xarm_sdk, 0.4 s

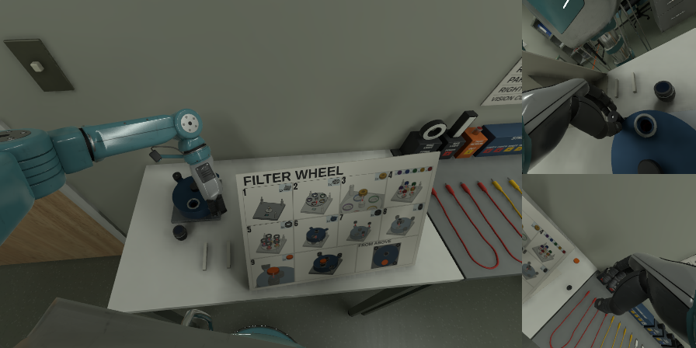R 468 -438 343, 0 0 -100, 92 39 0, 34, tips 15 22 125, 24 72 125, 6 71 125. L 417 198 68, 0 0 -100, 70 72 0, 22, tips 15 -27 124, 24 -64 126, 6 -65 125. Base. Head 10 52. Camera 121 13 620, 60 11 -79, 18 -98 0
right.set_servo_cartesian([467.6, -438.3, 343.1, 179.8, -0.1, 112.7])
right.set_gripper_position(305)
right.move_thumb(15.2, 22.0, 124.6)
right.move_index(24.2, 71.7, 125.5)
right.move_middle(6.1, 71.2, 125.2)
left.set_servo_cartesian([417.5, 197.9, 67.9, 180.0, 0.1, 135.7])
left.set_gripper_position(196)
left.move_thumb(15.2, -27.5, 124.4)
left.move_index(23.6, -64.4, 125.5)
left.move_middle(6.2, -64.9, 125.4)
base.move(0.0, 0.0, 0.0)
head.move(10.3, 52.1)

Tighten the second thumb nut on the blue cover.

right.set_servo_cartesian([467.5, -438.3, 343.1, 179.8, -0.1, 112.7])
right.move_thumb(15.4, 22.1, 124.3)
right.move_index(23.8, 71.6, 125.2)
right.move_middle(6.2, 71.0, 125.2)
left.set_servo_cartesian([417.5, 197.8, 67.9, 180.0, 0.1, 135.7])
left.set_gripper_position(27)
left.move_thumb(17.1, -48.8, 118.8)
left.move_index(22.8, -52.3, 122.8)
left.move_middle(6.2, -54.6, 122.0)
